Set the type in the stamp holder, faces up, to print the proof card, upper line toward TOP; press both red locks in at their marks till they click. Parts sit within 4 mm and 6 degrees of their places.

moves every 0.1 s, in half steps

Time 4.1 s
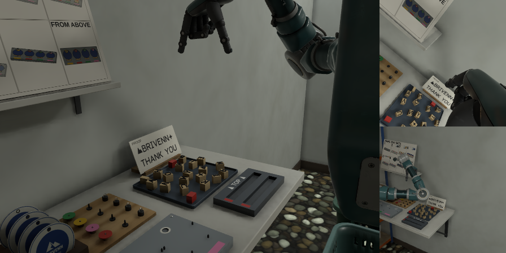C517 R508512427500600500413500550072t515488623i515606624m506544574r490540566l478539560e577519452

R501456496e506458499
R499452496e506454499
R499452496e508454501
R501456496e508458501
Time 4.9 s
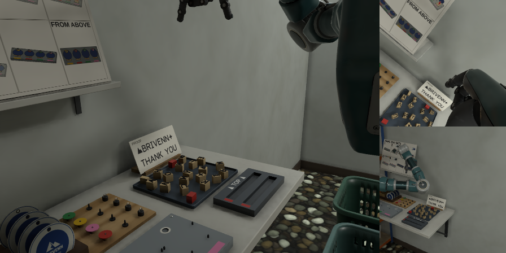C517 R508496427500600500413500550072t515488623i515606624m506544574r490540566l478539560e577502452

R501468496e516464499
R501480496e516474499
R501492496
hold
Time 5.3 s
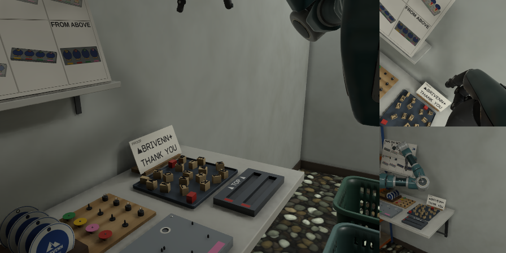C517 R508491427500600500413500550072t515488623i515606624m506544574r490540566l478539560e579496452

hold
hold
hold
hold
R499498494498500500500
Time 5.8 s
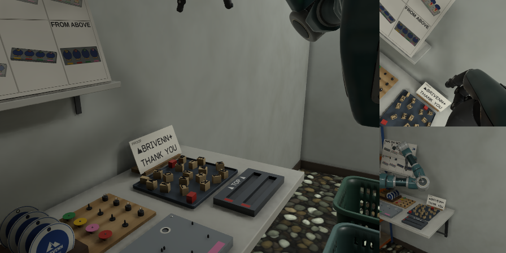C517 R508490427500600500413500550072t515488623i515606624m506544574r490540566l478539560e579496452

R494502489494500503500
R489506482489500504500
R483508474483500507500
R478510467475502508500e510512498
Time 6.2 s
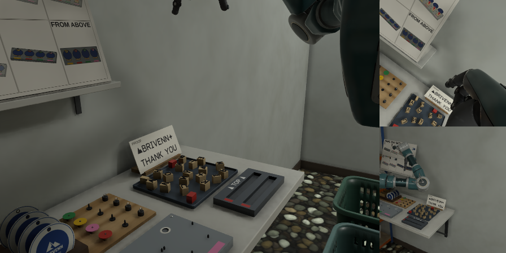C517 R504492423496599489413502550072t515488623i515606624m506544574r490540566l478539560e578498451

R473512460469502509500e512512498
R472512454463504510500e510516498
R470510446455506512500e510522496
R467506441447506511500e510526496
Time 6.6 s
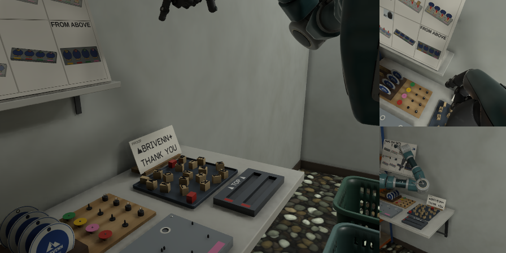C517 R498494412488591460415511551072t515488623i515606624m506544574r490540566l478539560e578501451

R467502437441508510500e511526494
R468498434432512508500e513530494
R470490434423514503500e517530493
R471480438415516501500e517532491
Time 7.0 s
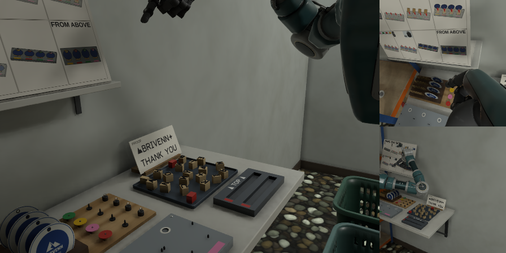C517 R490492397479558422418534547072t515488623i515606624m506544574r490540566l478539560e580507450

R472470444408518496500e519534491
R473462452401520489500e520534488
R478452465391518482500e522534488
R484442480384514477500e526532487
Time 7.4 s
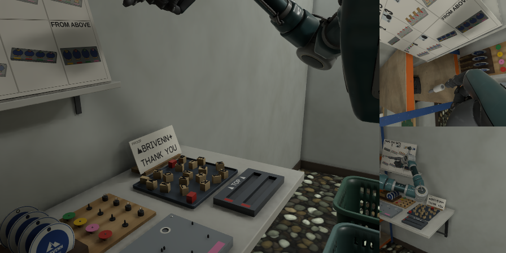C517 R484481387469491405429568517072t515488623i515606624m506544574r490540566l478539560e583514448

R488438500383510471500e527526489
R491438516387506469500e527518489
R490446534391504468500e527516489
R485456551393504466500e525514492
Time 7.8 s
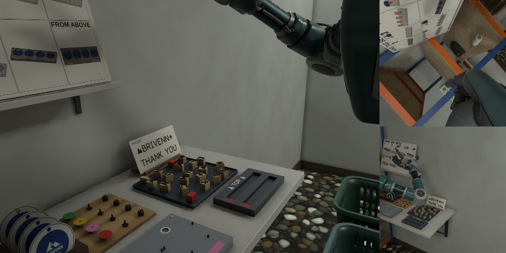C517 R481466395455432442446572458072t515488623i515606624m506544574r490540566l478539560e588518446

R479470567394504462500e525512492
R473486580394504460500e523512490
R469508591391506458500e525512490
R468532597391506456500e525512490
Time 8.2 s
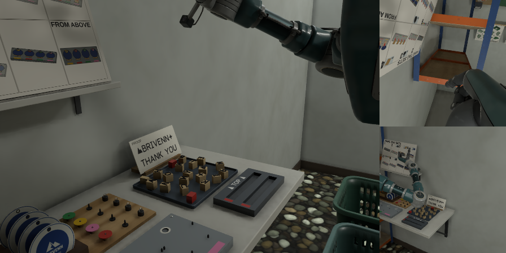C517 R475464413434425497460539417072t515488623i515606624m506544574r490540566l478539560e593520444

R468556595393508454500e525510490
R471580590392510452500e523508490
R478602581394510451500
R485618568396510451500
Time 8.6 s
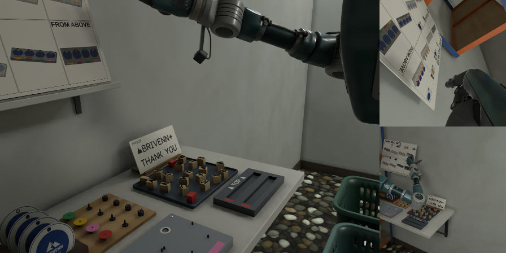C517 R468486437415481549456474414072t515488623i515606624m506544574r490540566l478539560e598521442

R497630551398512451500e523504492
R508638533402512448500e523504492
R519640517406514447500e521502492
R531640505410516447500e523500490
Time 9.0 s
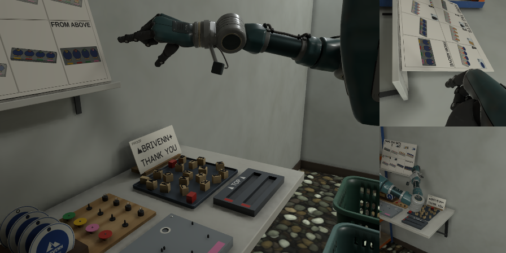C517 R470515444423543548436446446072t515488623i515606624m506544574r490540566l478539560e602522440

R549640502415522446500e526502487
R565630509430526447500e530506485
R572606520449526454500e531512482
R572582526467522461500e529514479
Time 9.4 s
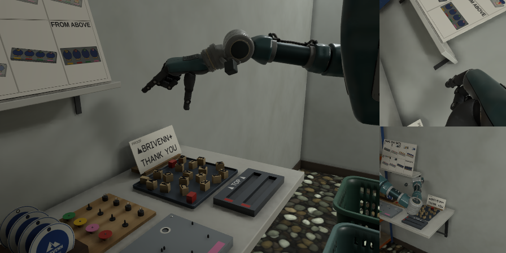C517 R486547447458588522409459491072t515488623i515606624m506544574r490540566l478539560e608525437

R570566527476520466500e527512479
R570558527480518469500e527510479
R569550523483516472500e527508481
R566542515485514474500e525506481
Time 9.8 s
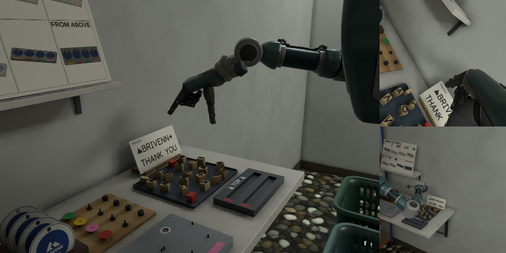C517 R500558452478597513403477506072t515488623i515606624m506544574r490540566l478539560e614527432

R561536512486514478500e524504484
R556530509488512480500e522502486
R550526506489508482500e518502489
R541518503491506485500e514500489
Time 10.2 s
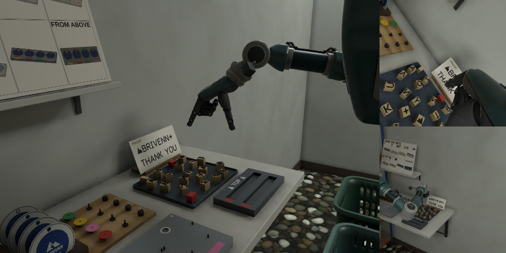C517 R513566454494600504401493516072t515488623i515606624m506544574r490540566l478539560e619528429

R533514500494506489500e513500492
R524510498497504492500e509500494
R514506498497502494500e505500495
R506500499e502498498
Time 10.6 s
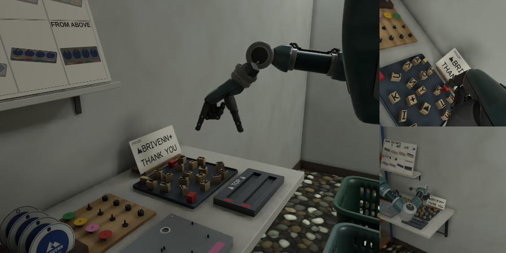C517 R519568454500600500402500519072t515488623i515606624m506544574r490540566l478539560e620528427

hold
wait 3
R501498496
R501496494
hold
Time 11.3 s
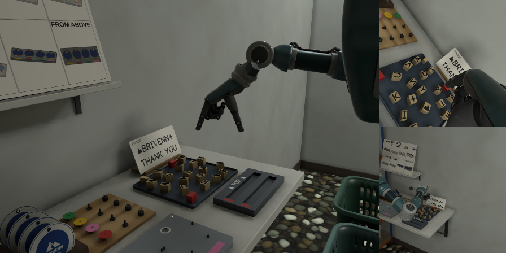C517 R519568454500600500402500519072t515488623i515606624m506544574r490540566l478539560e621528427

hold
R496506501t500501500i500499500
R490512504t500506502i500494502
R485520509t500509501i500491501
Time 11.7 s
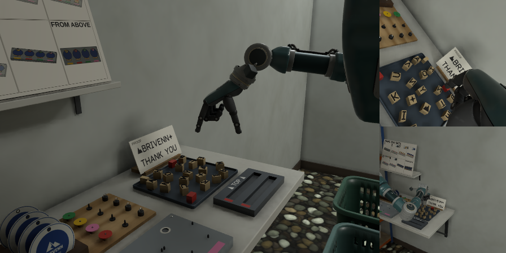C517 R517570455500600500402500519066t515491624i515602625m506544574r490540566l478539560e620528428

R480528514t500511501i500489501
R478538514500502500500t500512500i500488500
R476544512t500511500i500488500
R476548514t500511500i500488500
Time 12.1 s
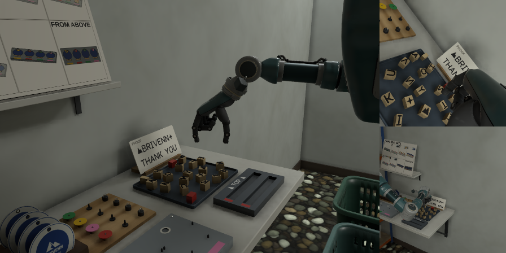C517 R512579458501600500402501520043t515506625i515585626m506544574r490540566l478539560e614532429

R474548515t500512500i500489500
R478548514t500510500i500488500
R483546509t500509500i500493500
R491540506t500508500i500495500
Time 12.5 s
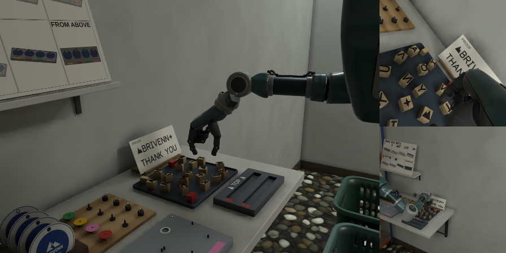C517 R508589462501600499402501520024t515519625i515573626m506543574r490540566l478539560e608537428

R496534501t500502499i500494499l501500499
R500524498t501517496i502479495m500500497r500501498l501500498
R499516496t500501500i500499500m501500500r500501500l501500500
Rt501512498i501491498m500500499r500500499l500500499
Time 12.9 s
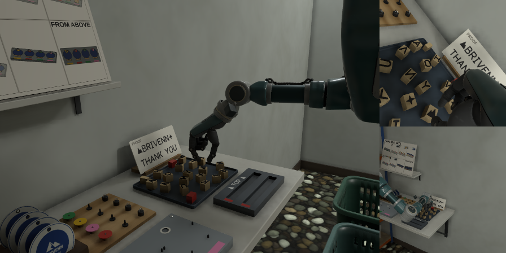C517 R508594462501600500402501520010t515528623i516563624m507543573r490540565l479539559e607540427

R500500498t499494501i498510502m500500502r500500501l500500501
Ri499507501
R502498498
Rt500496501i500504501
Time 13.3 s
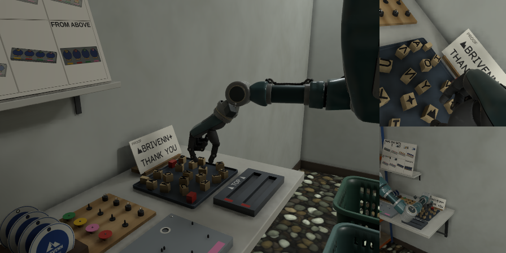C517 R508594462500600500402500520017t515524624i515569625m506543575r490540566l479539560e607540427

R500504498t500493500i499508500
R500508498500500502500t500493500
R498510498t500495500i500505500
R498508498
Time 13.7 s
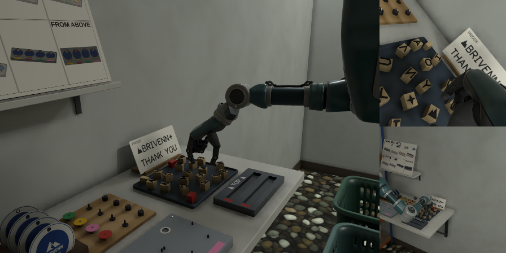C517 R507596462500600500402500520028t515517624i515577625m506543575r490540566l479539560e606541426

R498510498
R500510500
R502510498
R503510495
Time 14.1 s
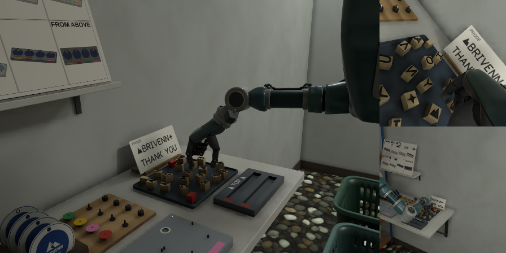C517 R507599462499600500402500520029t515516624i515577626m506543575r490540566l479539560e606542426

R503512495
R502510498
R500510498
R499510496
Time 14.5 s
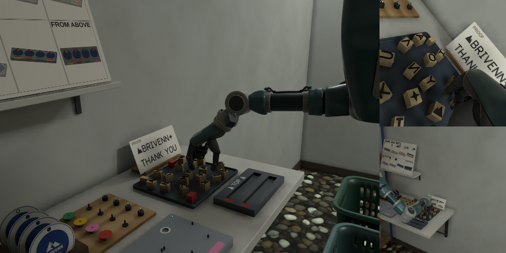C517 R507601462500600500402500520029t515516624i515577626m506543575r490540566l479539560e605543425

R499506496
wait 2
Rt500502500i500498500
Rt500505500i500495500
Rt500505500i500495500
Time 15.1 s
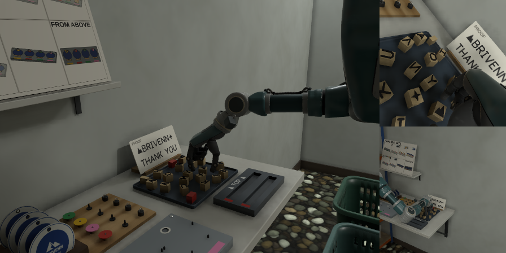C517 R507602462500600500402500520027t515518624i515576626m506543575r490540566l479539560e605543425

Rt500504500i500494500
Rt500504500i500494500
Ri500494500
Rt500504500i500494500
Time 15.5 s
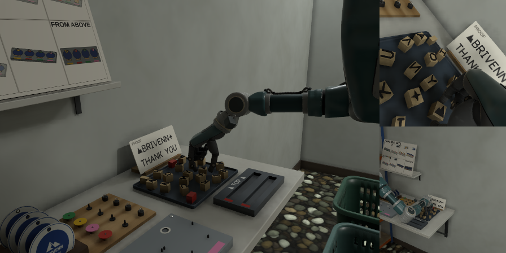C517 R507602462500600500402500520017t515524624i515568626m506543575r490540566l479539560e605543425

Rt500504500i500494500
Rt500504500i500494500
Rt500504500i500494500
Rt500502500i500496499
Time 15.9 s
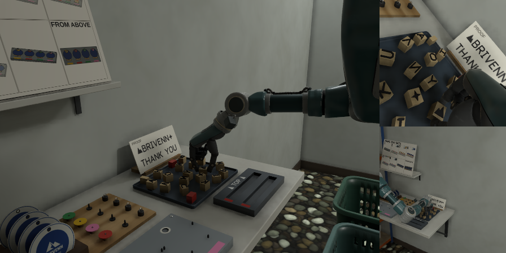C517 R507602462500600500402500520012t515526625i515563626m506543575r490540566l479539560e605543425

Rt500507498i501492497m500500498r500500498l500500498
R502500498t501511497i502490496m500500497r500500497
Rm500500497r500500497l501500497
Rt501512497i501490497m500500497r500500497
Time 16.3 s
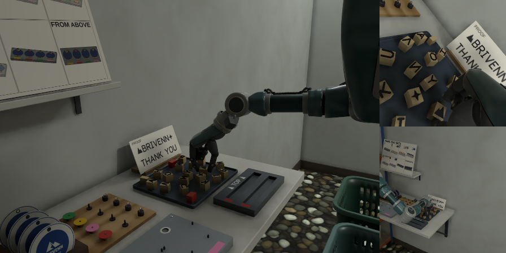C517 R507602462500600500402500520010t515527624i516561625m506544572r490540563l479539558e605543425

Ri501489497m500500497r500500497l501501497
Rt501511498m500500497r500500497
hold
R500490498m500500497r500500497l500500498
